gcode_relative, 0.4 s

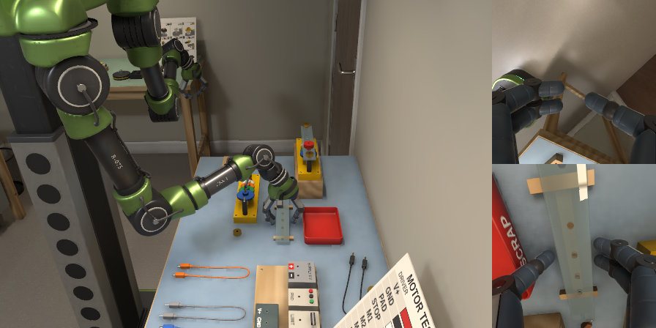R 492 51 19, -2 3 -100, -100 3 2, 46, tips 0 -32 146, 12 31 147, -12 32 147. L 100 759 142, 0 0 -100, 85 53 0, 22, tips 0 20 130, 12 -19 130, -12 -19 131. Base. Camera 499 -1005 851, -9 85 -51, 100 7 -5

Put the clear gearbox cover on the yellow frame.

T1 G91 G1 X0.3 Y8.0 Z0.3 A-0.8 B0.3 C0.8 S48.7
T2 G91 G1 X0.0 Y0.0 Z0.0 A0.0 B0.0 C0.0 S22.2
